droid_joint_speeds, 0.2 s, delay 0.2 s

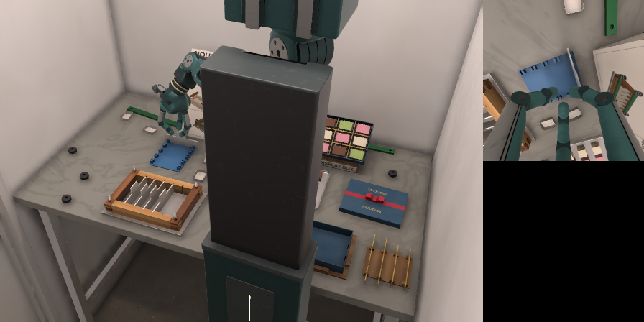R joints -55 35 63 40 -86 102, 316 464 92, 3 5 -100, 69 -73 -2, 21, tips 0 -19 152, 16 9 152, -17 10 152. Torso joints 796. Base. Camera -785 -247 1012, 71 31 -63, 40 -92 0

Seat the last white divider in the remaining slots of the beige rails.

[0.04, 0.16, -0.41, 0.03, 0.19, -0.12, 0.85, 0.000, 0.000, 0.000, 0.000, 0.000, 0.000, 0.000, 0.000, 0.000, 0.000, 0.000, 0.000, 0.00]
